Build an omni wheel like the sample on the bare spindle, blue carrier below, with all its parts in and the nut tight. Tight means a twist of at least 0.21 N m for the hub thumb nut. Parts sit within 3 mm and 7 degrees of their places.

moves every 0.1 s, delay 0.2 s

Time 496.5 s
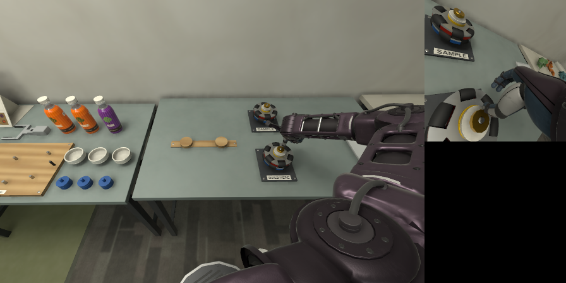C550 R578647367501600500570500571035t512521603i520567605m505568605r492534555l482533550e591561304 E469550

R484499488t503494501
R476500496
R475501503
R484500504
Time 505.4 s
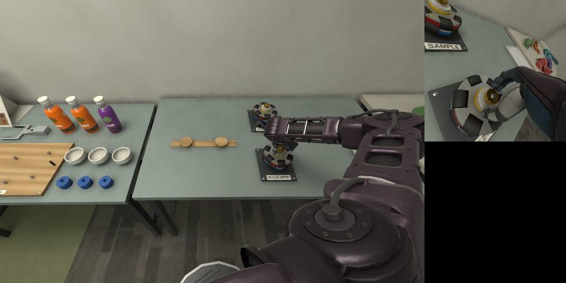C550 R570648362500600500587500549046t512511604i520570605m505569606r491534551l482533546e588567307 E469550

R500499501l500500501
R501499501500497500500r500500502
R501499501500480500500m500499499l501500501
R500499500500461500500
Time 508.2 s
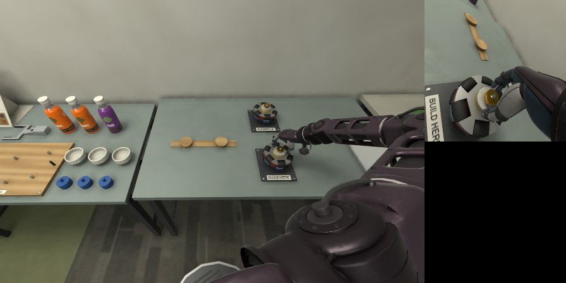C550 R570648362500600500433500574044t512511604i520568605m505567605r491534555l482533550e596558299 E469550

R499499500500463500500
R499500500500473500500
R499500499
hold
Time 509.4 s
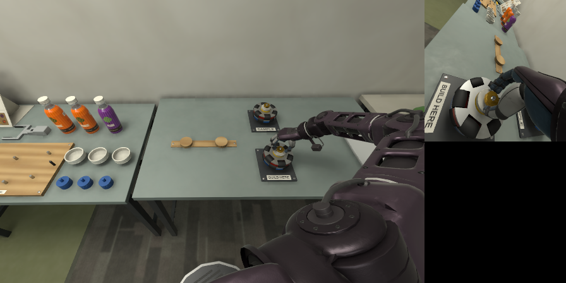C550 R570647361500600501409500541032t512517604i520561605m505562605r491534555l482533550e593563302 E469550

R499499500500529500500t500499500i500494500m500496501
R499499499500530500500i500499500m500496501
R499499499500525499500t501502500i500498500m501500500
R500500499500522499500t501514497i499493498m500495497r500500499l500500499
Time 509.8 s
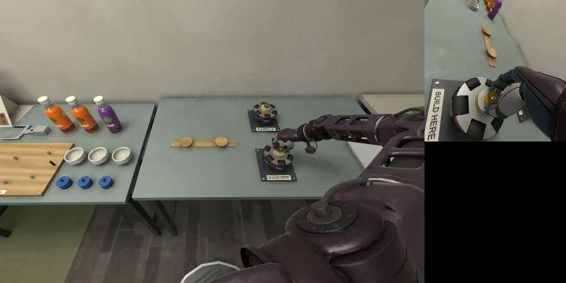C550 R569647362500600500427500568026t512518605i520555606m505558606r491534555l482533550e596559299 E469550

R500500499500519500500t502525493i498488496m500490495r500500497l500500498
R500499500500515500500t503527491i498485495m499487495l501500498
R500499500500512500500t503527489i497484494m499485494l501500498
R500499500500510500500r500500498l501501498
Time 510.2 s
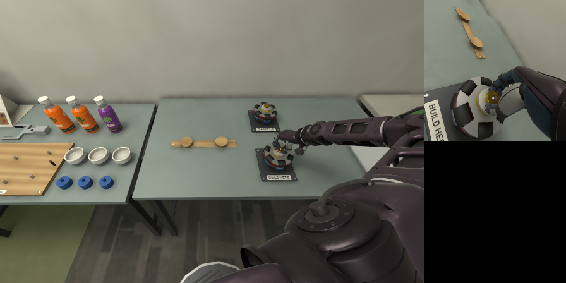C550 R570648361500600500447500585022t512522604i521555605m506558605r491534554l482533549e597557298 E469550

R500499500500510500500r500500498
R500499500500510499500t504526490r500500498l500500498
R500499500500510499500
R500499500500511499500r500500498l500500498
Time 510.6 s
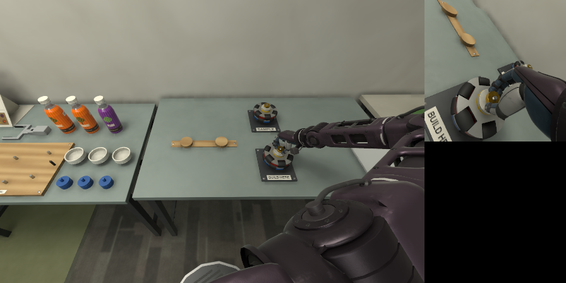C550 R569648361499600500459500591021t512523604i520554605m505558605r492534551l482534547e597556298 E469550

R501499500501510499500
hold
Rr500501498l500501498
R501499500
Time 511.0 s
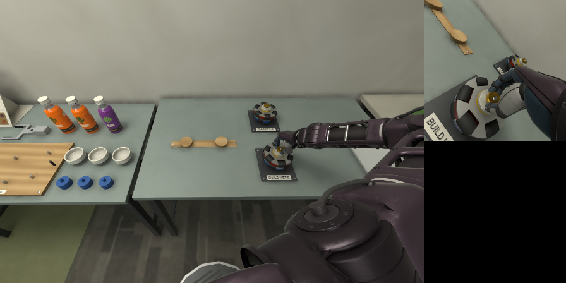C550 R569648361500600500471500596021t512523604i520553605m505558605r492534549l482534545e597556297 E469550

hold
R501499500500506500500
R501499500499520500500
R501499501500527499500i498486495r500501499
R501499501501519499500
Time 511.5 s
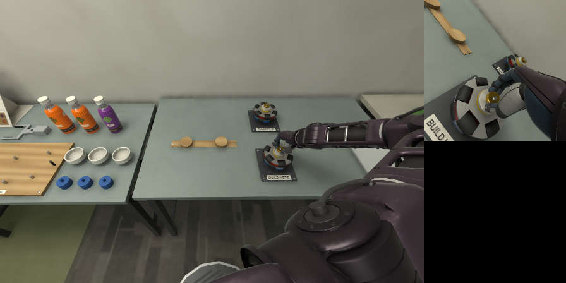C550 R569648361500600500477500597021t512523604i520553605m505558605r492535547l482535543e597556297 E469550

hold
hold
R502499500500516500500
R501499500500529500500
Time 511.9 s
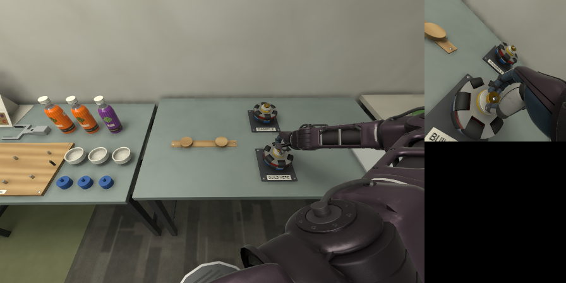C550 R569648362500600500499500600020t511523604i521552605m505558605r492535547l482535543e597557298 E469550

R501499500500523499500
hold
hold
Rt507527489r500501500
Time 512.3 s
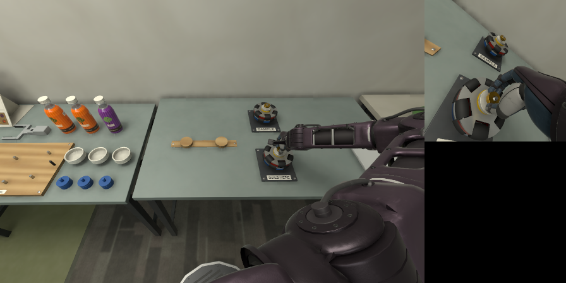C550 R569648362500600500525500597020t510523604i521552605m505558605r492535547l482535543e596559299 E469550

R502499499500504500500
R502499500500517500500
R502499500499527499500
R502499500499521499500t508527489i496488495
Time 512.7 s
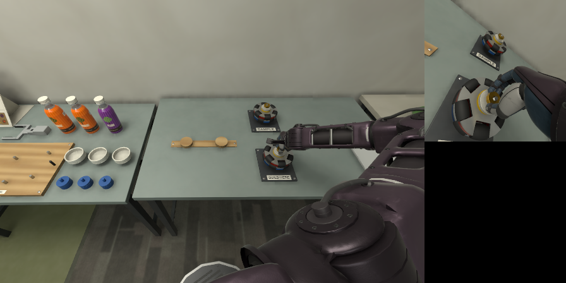C550 R569648362500600501531500595020t511523604i521552605m505558605r492536547l482535543e595560300 E469550

R502499499
R503499498500503500500
R503499498
hold
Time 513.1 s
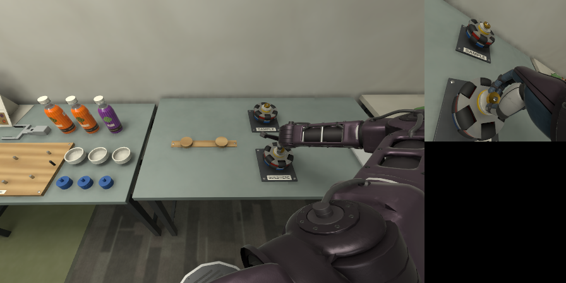C550 R569647362500600500552500586020t510522604i520552605m505558605r492536547l482535543e594562301 E469550

R503499498500503499500
R503499499500516499500
R503498499500528499500
R502498498499523499500
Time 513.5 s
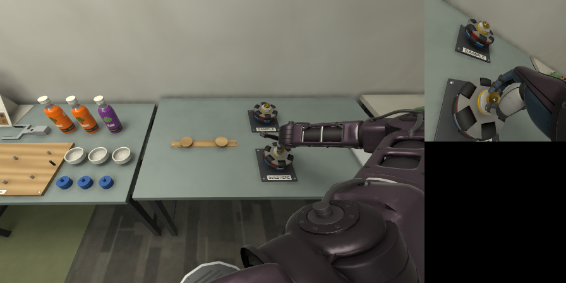C550 R569647362500600500553500585020t511523604i520552605m505558605r492536547l482535543e594562302 E469550

hold
R503499496t503526489i498487495m499482493
R503498496500501500500t500524490
Rt494516493i498488495m500481492
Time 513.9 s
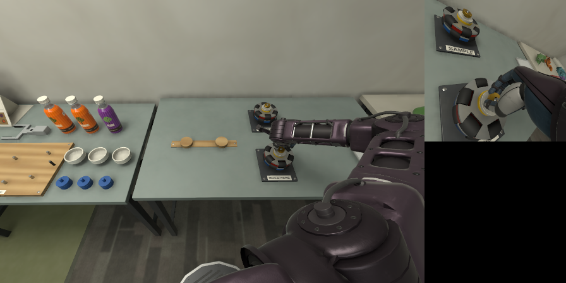C550 R569647363500600500574500568015t517526603i519550604m505558605r492536547l482535543e591566303 E469550

R501498493t496510496i498490497m500487495
Rt495501500i500497499m500493497r500499501l500500501
Rt492484505i501510502m499505500r500498505l500499502
Rt490472505i501515501m500513500r500499505l501498506
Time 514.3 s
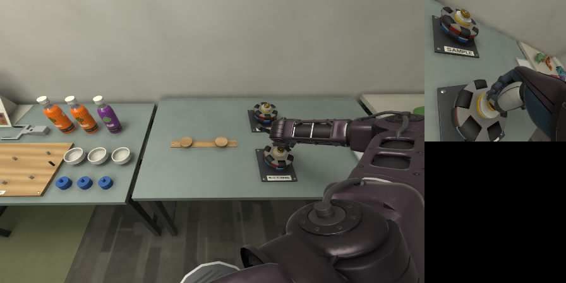C550 R569647363500600501574500567000t523541599i519547604m505554605r492536547l482535543e590566303 E469550

Rt489468505i501519501m500514500r500499507l500499504
Rt488467504i500514500
Rt487474500i500507500m500504500r500499503l500500501
Rt497494500l501499502
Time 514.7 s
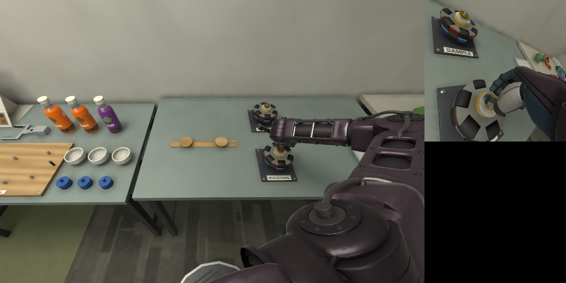C550 R570647363500600500574500567034t517518604i520563605m505566605r492534553l482533548e591566304 E469550

Rt501504500m500499500
R500500498t503508501
R502500497500496500500
R502500498500479500500
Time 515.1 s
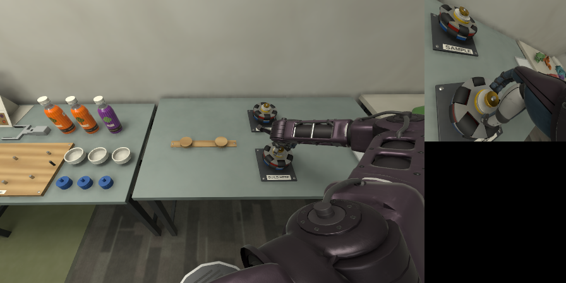C550 R570647362500600500574500567050t511505604i520568605m505568605r492534555l482533549e590566304 E469550

R500499499500461500500
R499499499500452500500
R499499498500450500500
R499499498500454500500
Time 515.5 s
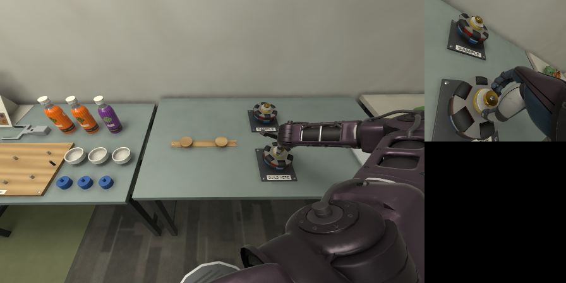C550 R570648362500600500552500585045t512510604i520568605m505568605r492534555l482532550e594562301 E469550

R500499498500458500500
R500499500500466501500
R499499500500478501500
R499499500500487500500
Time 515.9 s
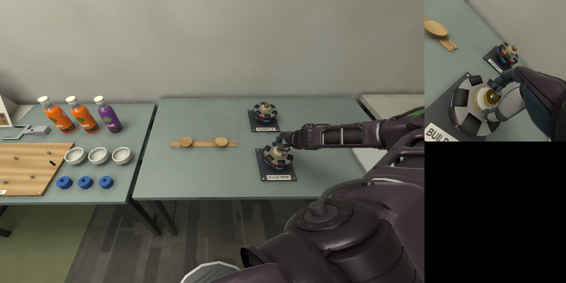C550 R570648361501600500488500599045t512511604i520568605m505568605r492534555l482532550e597556298 E469550

R499499499500491500500
R499500499500491500500
R499500499500491500500
R499500499500491500500
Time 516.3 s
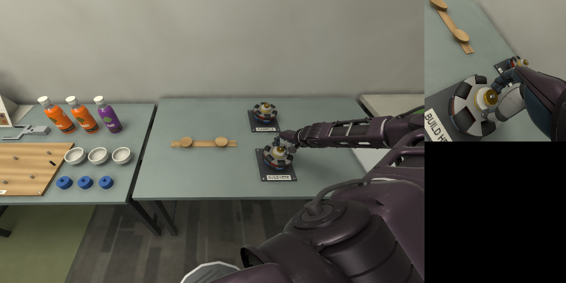C550 R570647362500600500464500593045t512511604i520568605m505568605r492534555l482532550e597555297 E469550

R498500499500491500500
R497500499500491500500
R498499499500491500500
R498499499500491500500
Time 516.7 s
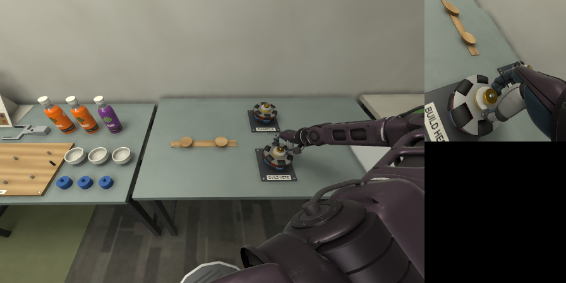C550 R571647362501600500453500588045t512511604i520568605m505568605r492534555l482532550e597556298 E469550

R497499499500491500500
R497499499500482500500
R498499500500469500500
R498499501500467500500
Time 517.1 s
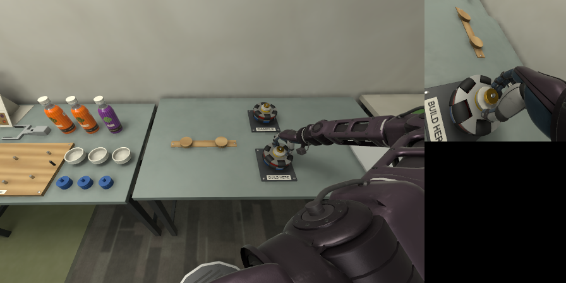C550 R570648362501600500442500581045t512511604i520568605m505568605r492534555l482532550e596557298 E469550

R499499500500480500500
R499499499500493500500
R499499499
hold
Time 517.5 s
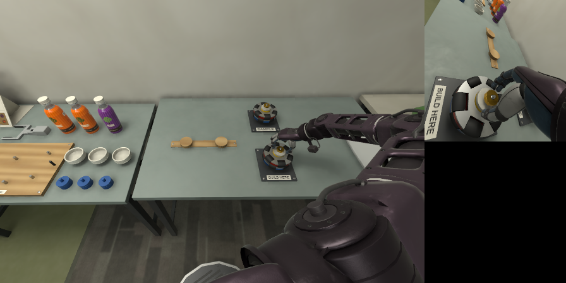C550 R570647362500600500416500554045t512511604i520568605m505568605r492534555l482532550e594561300 E469550

Rt500504500i500495500m500495500
R498499500
Rt500504500i500495500
Rt500504500i500495500m500496500
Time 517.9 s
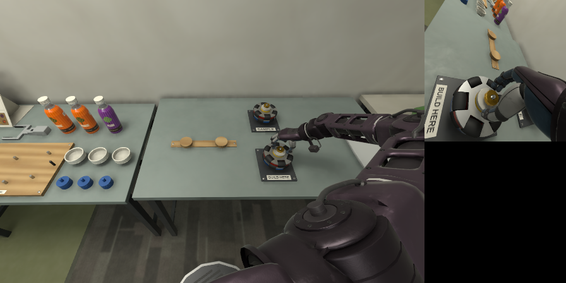C550 R570647362500600500415500553043t512511604i520567605m505567605r492534555l482532550e594562300 E469550

R499500499t500504500i500495500m500496500
Rt500504500i500495500m500496500
R499500499500506500500t500504500i500495500m500496500
R499499500500520500500t500504500i500495500m500496500
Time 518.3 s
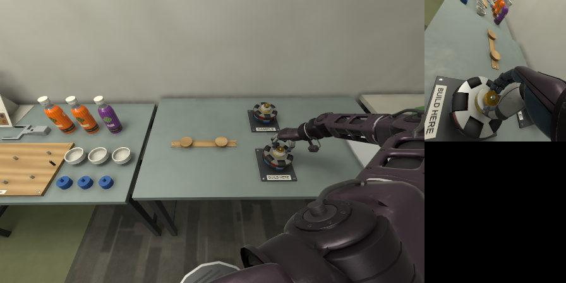C550 R570647362500600500415500553032t513516605i520560605m505561605r492534555l482532550e594562300 E469550

R499500499500531499500t500504500i500499500m500496500
R500500498500529499500t500502500i500498500m500499500
R500499499501518500500t502512497i499493498m500494498r500500499l500501499
R500500500501511500500t503522493i498487496m500488495r500500497l500500498
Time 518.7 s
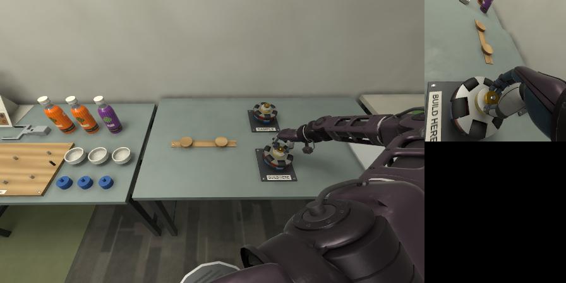C550 R570648362501600500431501573025t512520605i520557606m505558605r492534555l482532550e596558299 E469550

R500500500500509500500t504528489i497484494m499485493
R500499500500509500500l501500498
R501499500500509499500t503527490i497484495m499484494r500500498l501501498
R501499500500509499500r500500498
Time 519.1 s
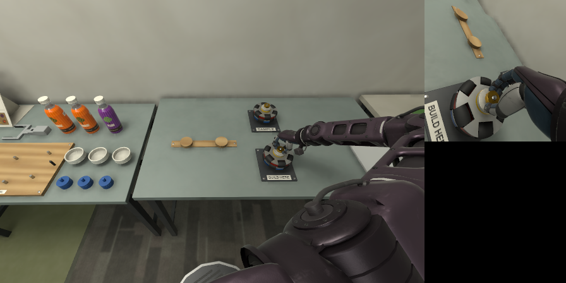C550 R570648361500600500448500585022t512522604i521555605m505558605r492534553l482533548e597556298 E469550

R501499500500509499500r500500498l500500498
R501499500500509499500t505527489r500500498l500500498
R502499500501509499500
R502499500501510499500t507527489m500483493r500500498l500501498
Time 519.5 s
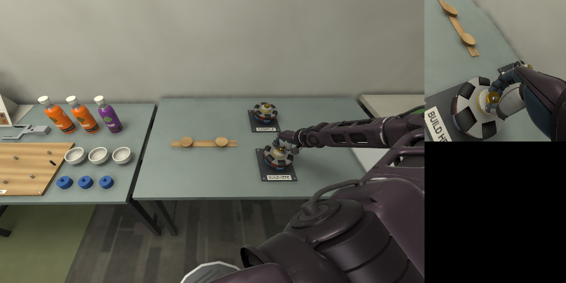C550 R570648361500600499458500591021t510522604i520554605m504558605r492534551l483533546e597556298 E469550

R503499500500509499500
R503499501500506499500
Rt509527489r499501499l500501499
hold
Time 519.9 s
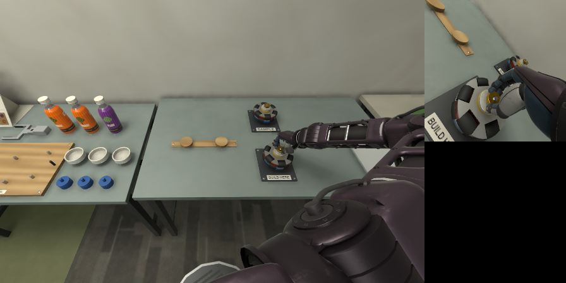C550 R569647361499600500470500595020t509523604i520553605m505558605r492534549l482534544e597556298 E469550

hold
R503500500500517499500
R503499501500530499500i497487495r500501499
R504498501501524498500
